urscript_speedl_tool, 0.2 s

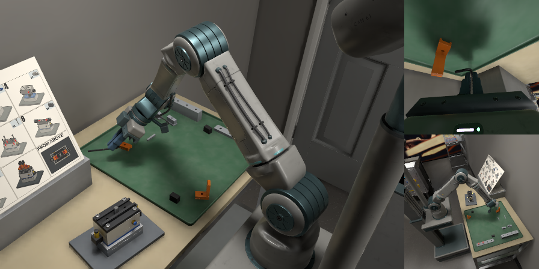R -204 857 1011, -62 77 -16, 24 0 -97, 4. Base. Camera 922, 5 62 79, 100 -8 0

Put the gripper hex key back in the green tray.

speedl(in_tool([0.067, 0.003, 0.077, 0.00, 0.00, 0.00]), a=5)
rq_move(254)
set_base([0.000, 0.000, 0.00])
